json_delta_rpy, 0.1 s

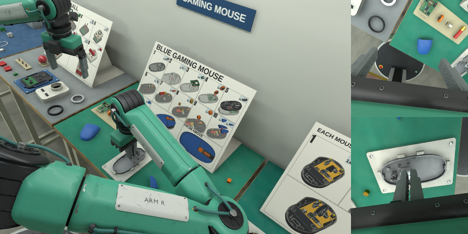R 397 -294 838, 0 0 -100, -94 35 1, 4. L 500 -23 1023, 0 0 -100, 0 -100 0, 110. Camera -54 -566 1478, 71 21 -67, 35 -94 7

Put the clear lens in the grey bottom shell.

{"right": {"position": {"x": 0.2, "y": 0.1, "z": -1.6}, "rotation": {"roll": 0.0, "pitch": 0.1, "yaw": -0.3}, "grip": 0.05}}
